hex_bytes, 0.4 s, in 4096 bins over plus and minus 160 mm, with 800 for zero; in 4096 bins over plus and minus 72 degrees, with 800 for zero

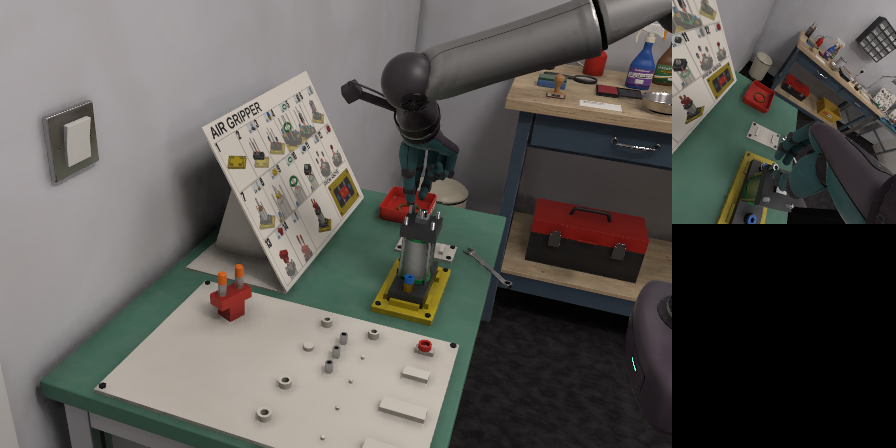R 154 421 946, -1 100 -1, 50 1 86, 13, tips 15 33 124, 24 61 125, 7 61 125, -10 40 66, -21 39 59. Base. Camera 588, 3 46 89, 100 -6 0

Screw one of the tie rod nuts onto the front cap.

7F37FF8068077F8339DE4800800800800800800800800800800800800800800800800800800
